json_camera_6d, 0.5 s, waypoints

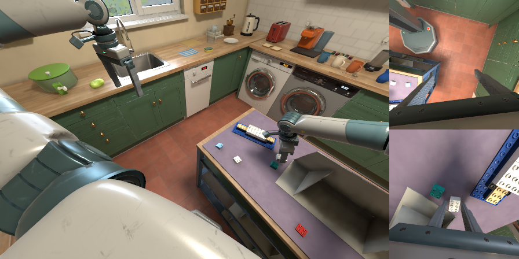R 470 146 698, 32 67 66, 32 -74 60, 44. L -289 -179 566, 0 63 77, -86 -39 32, 128. Base. Camera 1530, 0 -63 -78
{"right": {"position": [0.470, 0.146, 0.698], "rotation": [-0.892, -0.018, 0.451, 0.316, -0.738, 0.596], "gripper": 0.044}, "left": {"position": [-0.289, -0.179, 0.566], "rotation": [-0.509, 0.667, -0.544, -0.860, -0.394, 0.323], "gripper": 0.128}, "base": [0.000, 0.000, 0.000]}

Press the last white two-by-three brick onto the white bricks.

{"right": {"position": [0.472, 0.148, 0.704], "rotation": [-0.895, -0.010, 0.447, 0.309, -0.736, 0.603], "gripper": 0.044}, "left": {"position": [-0.289, -0.180, 0.566], "rotation": [-0.510, 0.667, -0.543, -0.860, -0.395, 0.323], "gripper": 0.128}, "base": [0.000, 0.000, 0.000]}
